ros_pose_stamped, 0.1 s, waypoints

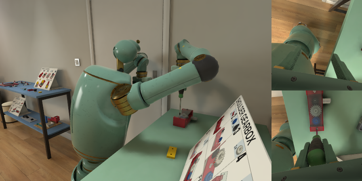R 470 -131 226, 1 2 -100, 74 -67 0, 29. L 307 61 154, 0 0 -100, 63 -78 0, 75. Base. Camera -3 -829 399, 28 93 -22, 96 -30 -2
right_pose: {position: {x: 0.4701, y: -0.1307, z: 0.2260}, orientation: {x: -0.913, y: -0.407, z: -0.009, w: 0.005}}
right_gripper: {position: 0.0291}
left_pose: {position: {x: 0.3066, y: 0.0606, z: 0.1536}, orientation: {x: -0.942, y: -0.335, z: 0.001, w: 0.002}}
left_gripper: {position: 0.0751}
base: {forward: 0.0000, left: 0.0000, turn_left: 0.000}

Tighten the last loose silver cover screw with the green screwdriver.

right_pose: {position: {x: 0.4681, y: -0.1302, z: 0.2280}, orientation: {x: -0.727, y: -0.687, z: -0.008, w: 0.007}}
right_gripper: {position: 0.0201}
left_pose: {position: {x: 0.3058, y: 0.0609, z: 0.1537}, orientation: {x: -0.941, y: -0.339, z: 0.001, w: 0.004}}
base: {forward: 0.0000, left: 0.0000, turn_left: 0.001}
